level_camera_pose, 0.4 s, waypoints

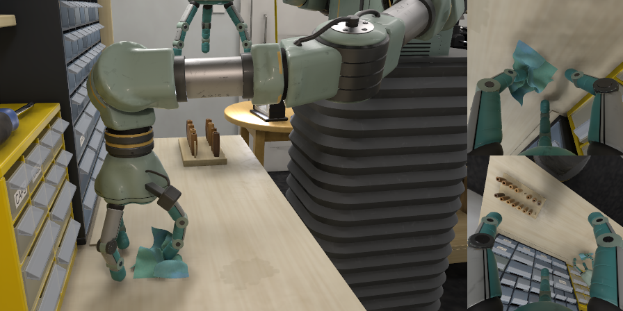R -46 83 887, 0 100 0, 19 0 -98, 142, tips 0 -82 147, 71 41 147, -71 41 147. L -128 322 508, 0 100 0, -33 0 -94, 70, tips 0 45 147, 36 -21 146, -37 -21 147. Camera 341, 1 33 94, 100 -2 0
R489521472500600500519500402142t500500500i500500500m500500500 L468580377500600500467500406070t500500500i500500500m500500500

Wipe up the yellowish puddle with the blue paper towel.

L468579377500600500467500406076t500501500i504498500m497498500
